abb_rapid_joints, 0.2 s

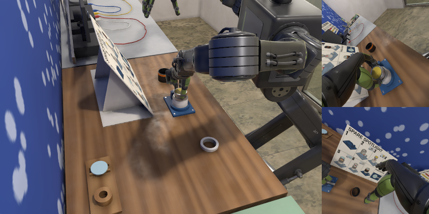R joints 110 50 -69 127 -93 100 -109, 386 -157 311, 0 0 -100, 100 8 0, 96, tips 15 -12 123, 21 106 124, 4 106 125, -13 107 122, -28 104 102. L joints -66 145 53 128 84 -21 9, 332 23 78, 1 -4 -100, -13 99 -5, 41, tips 14 -18 124, 24 -74 125, 7 -74 125, -10 -43 56, -22 -42 51. Torso joints 359. Base. Camera 465 843 658, -6 -78 -62, -100 8 0
T_ROB_R: MoveAbsJ [110.3,50.2,-69.3,126.8,-93.1,99.8,-109.2], vmax, fine, tool0;
T_ROB_R: g_MoveTo 96.0;
T_ROB_R: Set_thumb [14.9,-12.0,123.1];
T_ROB_R: Set_index [21.1,105.6,124.2];
T_ROB_R: Set_middle [3.9,106.3,125.3];
T_ROB_R: Set_ring [-12.6,106.7,121.6];
T_ROB_R: Set_little [-28.2,104.3,102.2];
T_ROB_L: MoveAbsJ [-66.4,144.7,52.6,128.0,84.4,-20.9,9.3], vmax, fine, tool0;
T_ROB_L: g_MoveTo 40.5;
T_ROB_L: Set_thumb [14.1,-18.5,124.4];
T_ROB_L: Set_index [24.4,-74.0,125.2];
T_ROB_L: Set_middle [6.6,-73.9,125.3];
T_ROB_L: Set_ring [-10.2,-42.8,55.8];
T_ROB_L: Set_little [-21.9,-42.0,50.8];
Set_torso [358.7];
Set_base [0.0,0.0,0.0];

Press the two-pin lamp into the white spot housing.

T_ROB_R: MoveAbsJ [110.3,50.2,-69.3,126.7,-93.2,99.8,-109.2], vmax, fine, tool0;
T_ROB_L: MoveAbsJ [-67.1,144.8,52.2,127.5,83.9,-20.5,9.0], vmax, fine, tool0;
T_ROB_L: g_MoveTo 25.8;
T_ROB_L: Set_thumb [16.9,-50.5,115.3];
T_ROB_L: Set_index [22.3,-57.9,121.4];
T_ROB_L: Set_middle [6.0,-58.3,121.2];
T_ROB_L: Set_ring [-10.6,-42.3,55.6];
T_ROB_L: Set_little [-21.5,-42.0,50.7];
Set_base [0.1,0.1,0.0];
